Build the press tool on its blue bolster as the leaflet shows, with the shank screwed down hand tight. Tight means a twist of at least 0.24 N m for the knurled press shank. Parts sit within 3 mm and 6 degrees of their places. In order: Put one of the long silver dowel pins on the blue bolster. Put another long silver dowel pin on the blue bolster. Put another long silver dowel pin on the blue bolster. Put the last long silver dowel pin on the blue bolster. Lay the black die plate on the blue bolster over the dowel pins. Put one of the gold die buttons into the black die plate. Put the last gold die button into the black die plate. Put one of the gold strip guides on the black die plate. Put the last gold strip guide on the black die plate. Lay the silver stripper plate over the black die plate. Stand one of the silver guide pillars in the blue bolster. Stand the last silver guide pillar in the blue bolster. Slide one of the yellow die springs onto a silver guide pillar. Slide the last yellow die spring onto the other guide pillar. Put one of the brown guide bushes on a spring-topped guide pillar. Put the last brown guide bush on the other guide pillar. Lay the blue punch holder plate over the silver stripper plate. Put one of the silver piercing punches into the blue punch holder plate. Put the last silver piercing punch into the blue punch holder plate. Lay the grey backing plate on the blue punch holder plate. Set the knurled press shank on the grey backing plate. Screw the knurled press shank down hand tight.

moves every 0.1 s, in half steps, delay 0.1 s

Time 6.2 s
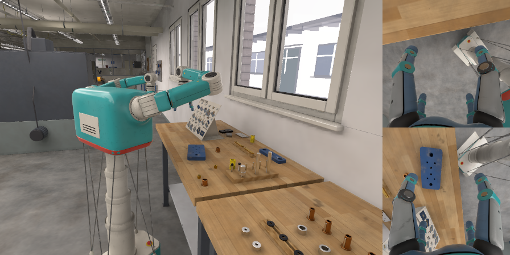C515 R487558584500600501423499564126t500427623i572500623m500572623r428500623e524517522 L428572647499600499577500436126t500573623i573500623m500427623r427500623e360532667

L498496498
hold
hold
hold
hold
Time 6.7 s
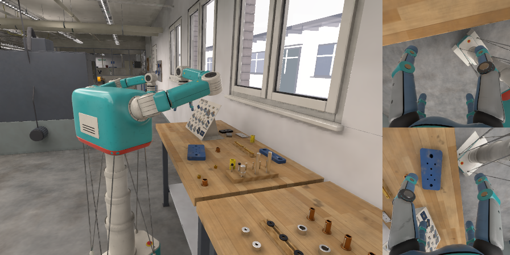C515 R487558583500600501423499564126t500427623i572500623m500572623r428500623e524517522 L429572647499600499577500436126t500573623i573500623m500427623r427500623e360532668

B500500500
Re495482493
Re488458488
Re483446483
Re480446484
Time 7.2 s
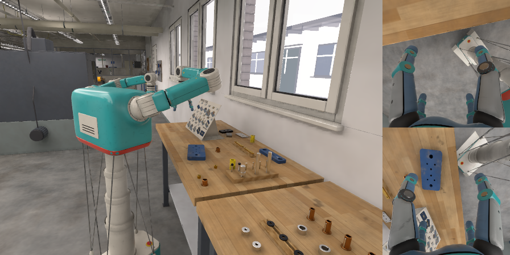C515 R486558583500600501423500564126t500427623i572500623m500572623r428500623e522510519 L428572646500600500577500436126t500573623i573500623m500427623r427500623e360532667

Re476446486
Re474446487
Re471448489
Re471450491
Re469452493
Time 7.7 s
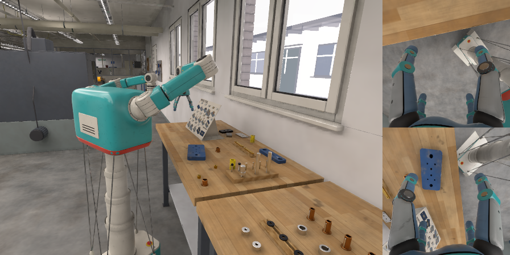C515 R487558583500600501423500564126t500427623i572500623m500572623r428500623e515496516 L429572647499600499577500436126t500573623i573500623m500427623r427500623e361532668

Re465454494
Re462454495
Re460454499
Re457456501
R498496500e457460501
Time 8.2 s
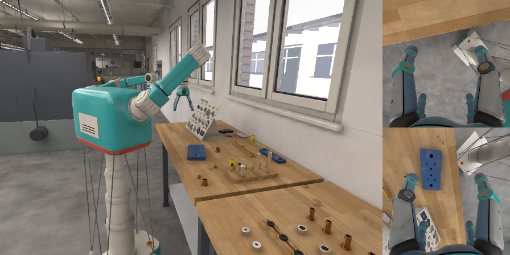C515 R487559583500600500423500564126t500427623i572500623m500572623r428500623e504483516 L429572647499600500577500436126t500573623i573500623m500427623r427500623e361532668

Re471474501
hold
hold
R513506486502490500500t500505500i495500500m500495500r505500500 L498498500
R527514472502480502500t500512500i488500500m500488500r512500500 L494498499
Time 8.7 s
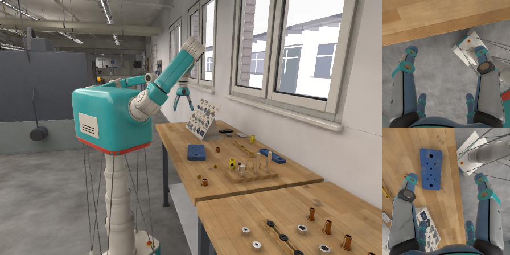C515 R489560582500600501420499560125t500430623i569500624m500569624r431500624e501481515 L428572647499600499577500436126t500573623i573500623m500427623r427500623e360532668

R537520462500474502500 L490496498
R542522459500470500500t500509499i490500499m500490499r510500499 L486494500
R542522459500468500500t500506500i490500500m500490500r510500500 L481494503
R542522459500468500500t500506500i489500500m500489500r511500500 L477496502
R544524457500468498500t500506500i488500500m500488500r512500500e532536455 L473494503
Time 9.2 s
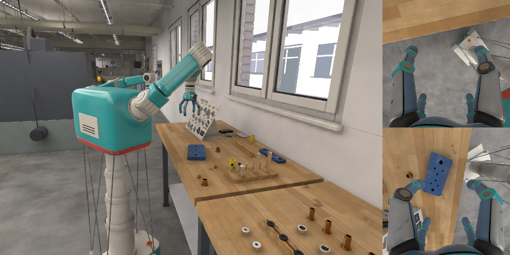C515 R500566571499600501406499535094t500444623i552500623m500552623r448500623e510488504 L424571648500600500577500436126t500573623i573500623m500427623r427500623e356532668

R544524457500470498500t500506500i489500500m500489500r511500500e530540455 L471494503
R542522459500470500500t500507500i488500500m500488500r512500500 L467494504
R542522459500470500500t500508500i488500500m500488500r512500500 L462494506
R542522459500468500500t500509500i488500500m500488500r512500500 L458492507
R542524459500468500500t500509500i488500500m500488500r512500500 L457492505
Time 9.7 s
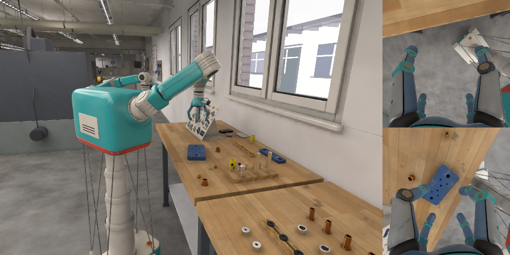C515 R511572561499600501400499509069t500455623i537500623m500537623r463500623e516498491 L415570649500600500577500436126t500573623i573500623m500427623r427500623e347531669

R542524457500468498500t500511500i487500500m500487500r513500500e516540454 L454492506
R542522457500470498500t500512500i487500500m500487500r513500500 L452492508
R544522459500470500500t500512500i487500500m500487500r513500500 L450492508
R542522459500468500500t500512500i494500500m500494500r506500500 L448492507
R542522459500468500500t500512499i494500499m500494499r506500499 L448490507
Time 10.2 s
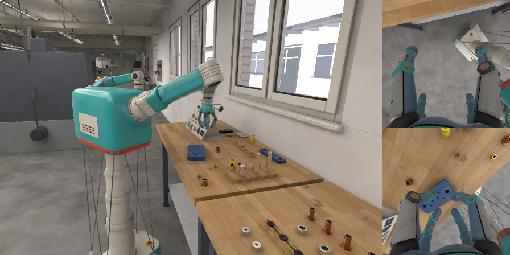C515 R523579550499600501402499479034t500472623i520500624m500520624r480500624e519507479 L402569652500600499577500436126t500573623i573500623m500427623r427500623e333530667

R544524459500468500500t500508500i497500499m500497499r503500499 L448490507
R542524459500468500500t500508497i484500493m500484493r516500493 L448492507
R542522459500468498500t500502500i499500500m500499500r501500500 L448492509
R542522459500470498500t500506498i492500497m500492497r508500497 L448490509
R542522459500470500500t500515493i483500490m500483490r517500490 L450490508
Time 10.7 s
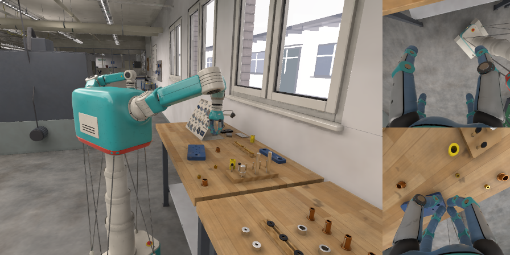C515 R535586539499600500413500452016t500482622i512500621m500512621r488500621e518513471 L388567654500600499577500436126t500573623i573500623m500427623r427500623e317527662

R544522459500468500500t500499501i502500501m500502501r498500501 L450492508
R544522459502468500500t500496503i509500504m500509504r491500504 L452492508
R542522459502468500500 L454492506
R542524459500468498500 L456492507
R544522459500468498500i503500501r497500501 L461494505
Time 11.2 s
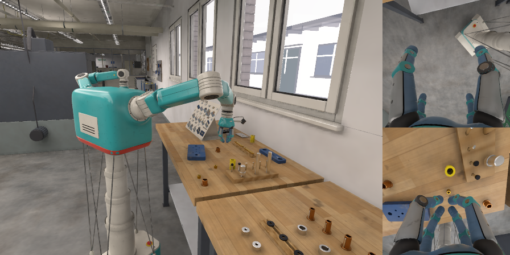C515 R549594527499600501433500426019t500483623i516500623m500516623r484500623e517517466 L374565657500600499577500436126t500573623i573500623m500427623r427500623e304523654

R544522459500470500500 L462494506
R542522459500470500500 L464494506
R542522459500468498500 L469492505
R544522459500468498500 L473494503
R541522461500468500500 L477496504
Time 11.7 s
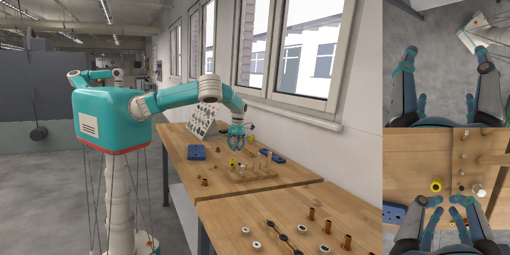C515 R560600517499600500455500411020t500483623i516500623m500516623r484500623e517519464 L366564658500600499577499436126t500573623i573500623m500427623r427500623e295519646

R536520466500472500500 L481496503
R534518469500476498500 L486496502
R524512476500482498500 L490496500
R517508483500486500500 L494496501
R510502490
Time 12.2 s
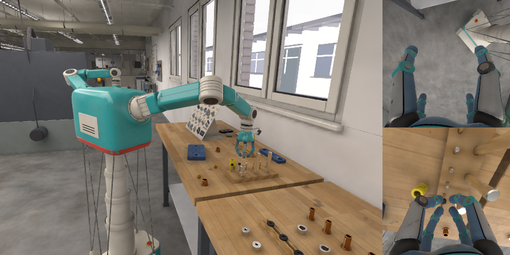C515 R568605509499600500474500403020t500483623i516500623m500516623r484500623e518521466 L363563659500600499577500436126t500573623i573500623m500427623r427500623e293518642

R503498496 L498498500
hold
hold
hold
hold
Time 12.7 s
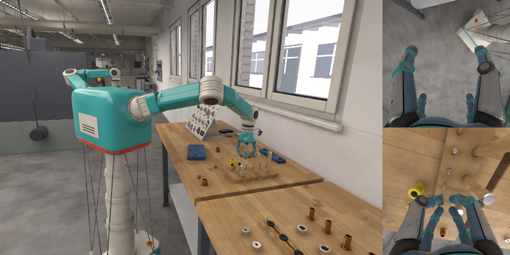C515 R568605509500600500475500403020t500483623i516500623m500516623r484500623e518521466 L363563659500600499577500436126t500573623i573500623m500427623r427500623e293518642

hold
R498496500 L498496498
hold
hold
hold
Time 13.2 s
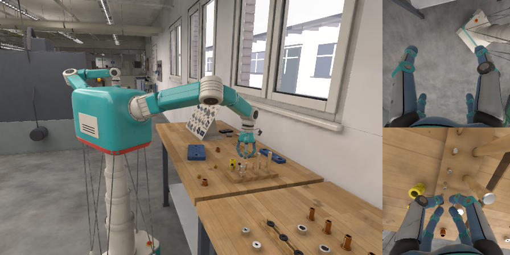C515 R568605509500600500475500403020t500483623i516500623m500516623r484500623e518521466 L363563659500600499577500436126t500573623i573500623m500427623r427500623e292517642

hold
hold
hold
R505510505
R510522510
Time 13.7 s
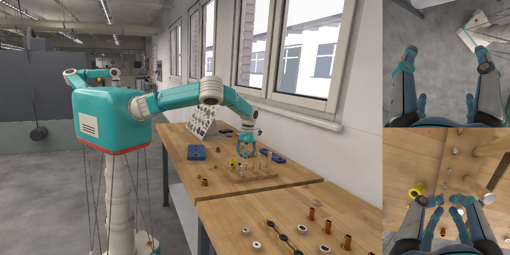C515 R569606510500600500475500403020t500483623i516500623m500516623r484500623e519521467 L363563659500600499577500436126t500573623i573500623m500427623r427500623e292517642

R514528511
R512528510
R507528507
R504526503500500498500
R500520500
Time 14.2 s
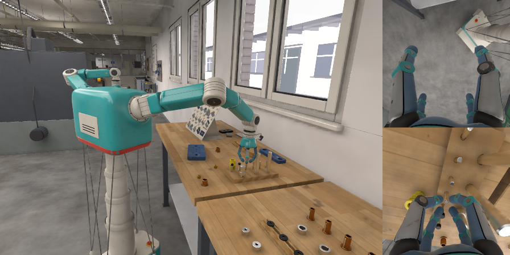C515 R571615512500600500475500403020t500483623i516500623m500516623r484500623e523523473 L363563659500600499577500436126t500573623i573500623m500427623r427500623e292517642

R498514500
R500506500
hold
hold
R498498498t500504500i496500500m500496500r504500500
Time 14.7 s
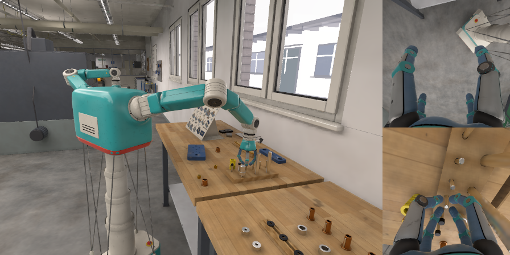C515 R572616512500600500475500403020t500483623i516500623m500516623r484500623e523524474 L363563659500600499577500436126t500573623i573500623m500427623r427500623e292517642

Rt500505500i495500500m500495500r505500500
Rt500505500i495500500m500495500r505500500
Rt500505500i495500500m500495500r505500500
Rt500505500i495500500m500495500r505500500
Rt500505500i495500500m500494500r505500500
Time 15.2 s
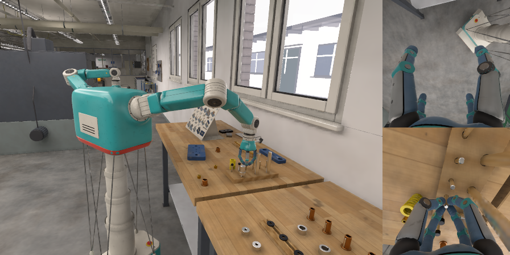C515 R571616512500600500475500403006t500491624i510500624m500510624r490500624e523524473 L363563659500600499577500436126t500573623i573500623m500427623r427500623e292517642

Rt500505500i494500500m500496500r506500500
Rt500503498i495500497m500495497r505500497
Rt500507495i489500493m500489493r511500493
Rt500511493i484500489m500483489r517500489
Rt500512493i483500489m500483489r517500489
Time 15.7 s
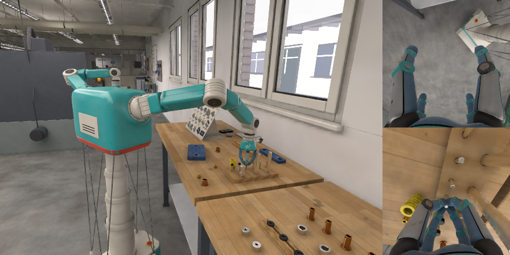C515 R571616512500600500475500403003t500492623i508500623m500508623r492500623e523524473 L363563659500600499577500436126t500573623i573500623m500427623r427500623e292517642

Ri484500490
hold
Rt500511493
hold
R500494500
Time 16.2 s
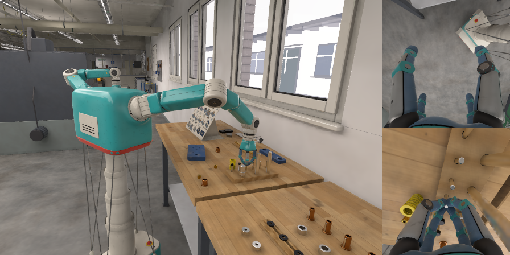C515 R571616512500600500475500403002t500492623i508500623m500508623r492500623e523524473 L363563659500600499577500436126t500573623i573500623m500427623r427500623e292517642

R500472500
R498448502
R487428514500506500500
R474420532500512500500
R458440556500516500500
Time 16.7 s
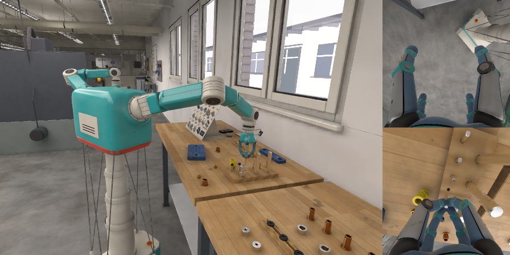C515 R569602516500600500471501404002t500492623i508500623m500508623r492500623e520520469 L363563659500600499577500436126t500573623i573500623m500427623r427500623e292517642

R444470576500516500500
R438494587500516500500
R436506588500516500500
R436510586500516502500e517488556
R434510586500518502500
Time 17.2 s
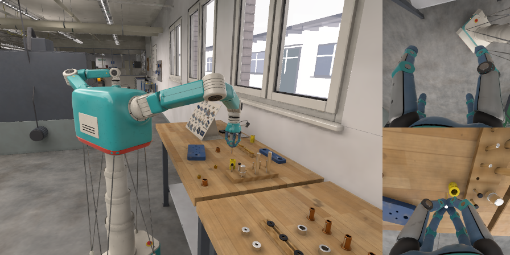C515 R552601538500600500456500410002t500492623i508500623m500508623r492500623e523518478 L363563659500600499577500436126t500573623i573500623m500427623r427500623e292518642

R436508586500518500500
R436510586500516500500
R437510584500516500500
R434510586500518500500e506490584
R436508586502518500500
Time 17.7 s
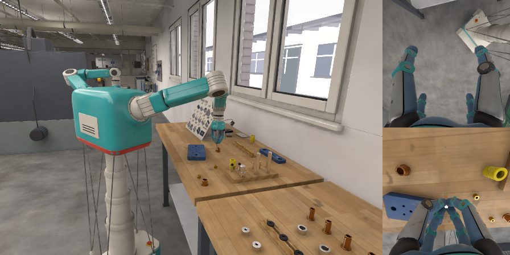C515 R534604562500600500442500418002t500492623i508500623m500508623r492500623e526516498 L363563659500600499577500436126t500573623i573500623m500427623r427500623e292518642

R436508586502516500500
R437510582500516500500
R442508577500514500500
R450506566500512500500
R460504554500510500500
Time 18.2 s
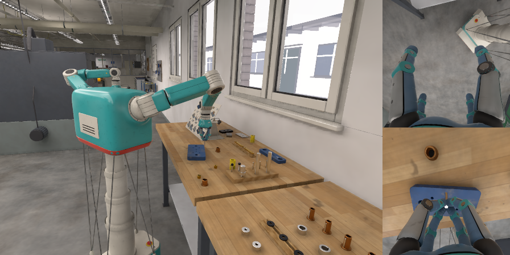C515 R517607585499600499431499428002t500492623i508500623m500508623r492500623e524517521 L363563659500600499577500436126t500573623i573500623m500427623r427500623e292518642

R471502540502508500500
R479500527502506500500
R488498512
R495498503
hold
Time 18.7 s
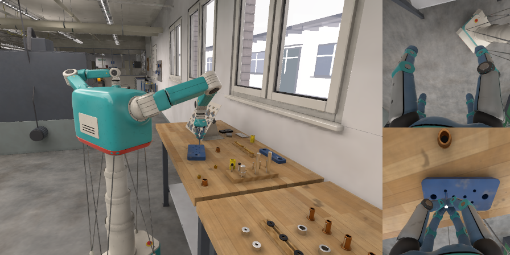C515 R513608590499600500428500430002t500492623i508500623m500508623r492500623e522517527 L363563659500600499577500436126t500573623i573500623m500427623r427500623e292518642

hold
hold
hold
R500496498
R501496496
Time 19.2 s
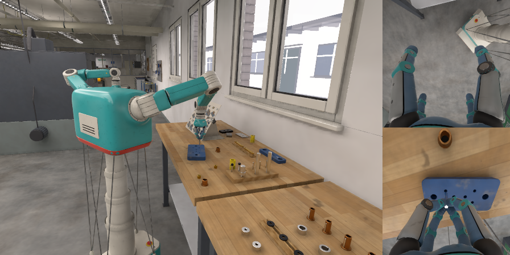C515 R514608590499600500429500430002t500492623i508500623m500508623r492500623e522517527 L363563659500600499577500436126t500573623i573500623m500427623r427500623e292518642

hold
hold
hold
hold
hold
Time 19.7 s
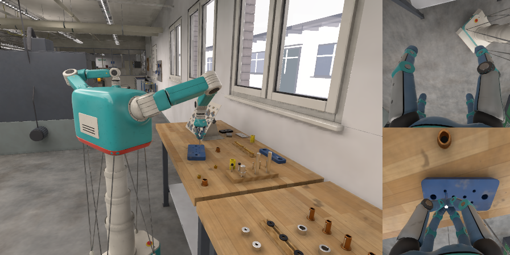C515 R514608590499600500429500430002t500492623i508500623m500508623r492500623e522517527 L363563659500600499577500436126t500573623i573500623m500427623r427500623e292518642

hold
hold
hold
R498500500
R498504502e497498508
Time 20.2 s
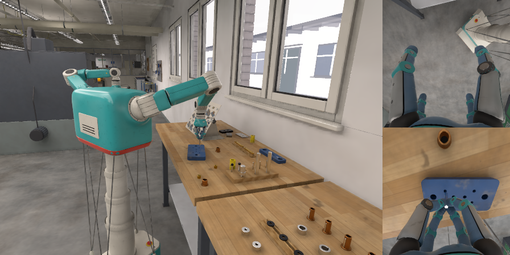C515 R514608590499600500429500430002t500492623i508500623m500508623r492500623e522517527 L363563659500600499577500436126t500573623i573500623m500427623r427500623e292518642

R498506502
R498506502
R498508500
R498508500
R498508500498500498500
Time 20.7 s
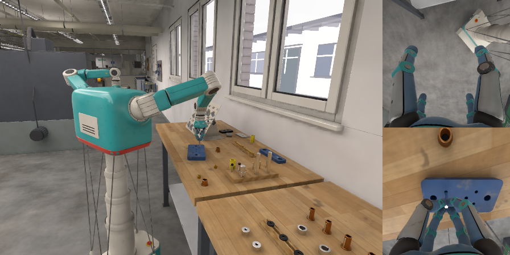C515 R513610590499600500429500430002t500492623i508500623m500508623r492500623e522518529 L363563659500600499577500436126t500573623i573500623m500427623r427500623e292518642

R498508500
R498508500500500500500
R498508500
R498508498
R500508498
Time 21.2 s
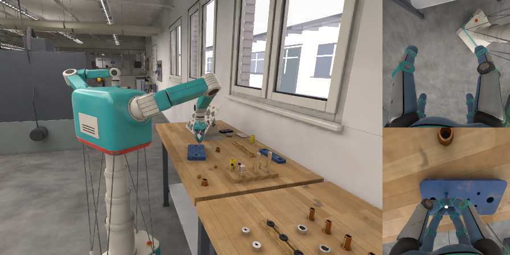C515 R513613590500600500429500430002t500492623i508500623m500508623r492500623e522520530 L363563659500600499577500436126t500573623i573500623m500427623r427500623e292518642

R500508500
R500506500
R500506498
R498508498
R498508500
